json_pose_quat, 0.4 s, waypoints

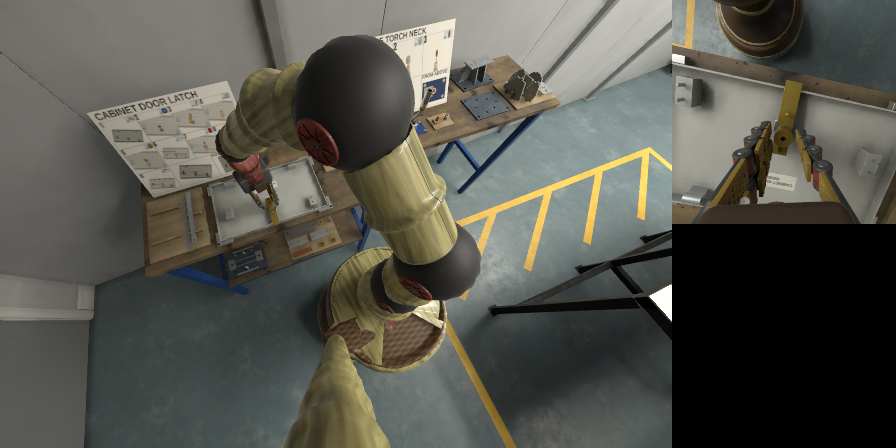R 475 211 66, 0 0 -100, -17 99 0, 32. Base. Camera 28 168 755, 35 -18 -92, -44 -90 0
{"arm": {"position": [0.475, 0.211, 0.066], "rotation": [0.002, 0.083, -0.997, 0.001], "gripper": 0.032}, "base": [0.000, 0.000, 0.000]}

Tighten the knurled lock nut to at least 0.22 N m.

{"arm": {"rotation": [0.002, 0.088, -0.996, 0.002], "gripper": 0.020}, "base": [0.000, -0.001, 0.000]}
